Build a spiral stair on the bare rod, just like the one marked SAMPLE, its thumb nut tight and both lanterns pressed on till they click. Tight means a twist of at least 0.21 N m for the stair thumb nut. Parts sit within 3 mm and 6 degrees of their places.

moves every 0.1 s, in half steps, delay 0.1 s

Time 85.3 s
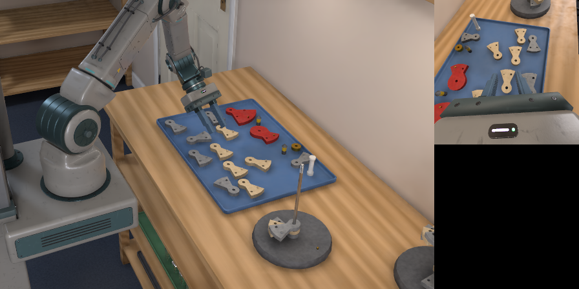C534 R510736618551570451431500428039e470623594

R500536504
R500524500500498500500
R500512500
hold
hold
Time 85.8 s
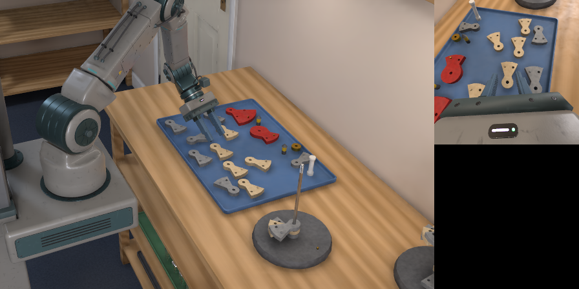C534 R510743619552570452432500427039e471629598

R500500500
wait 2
R499514498
R499528498
R500536500500498500500
R502532499
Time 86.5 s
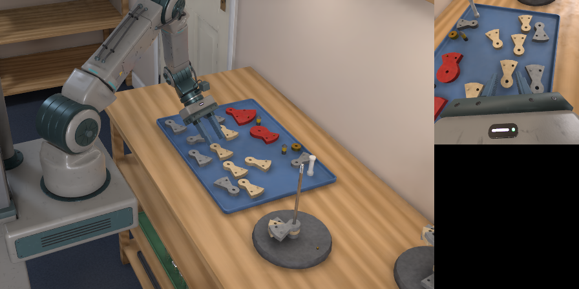C534 R510747619552570452432500427039e472631600

R502524499
R501516502
hold
hold
hold
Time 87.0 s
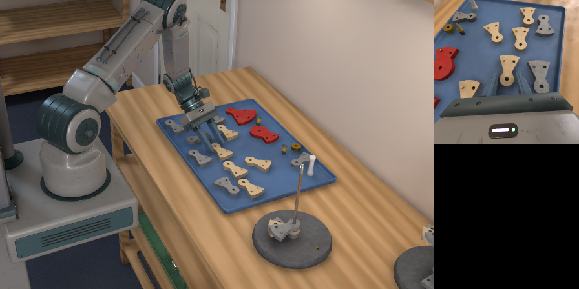C534 R510752620552570452433500426039e472635602

R499500498500500500482
hold
hold
hold
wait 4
R500482500
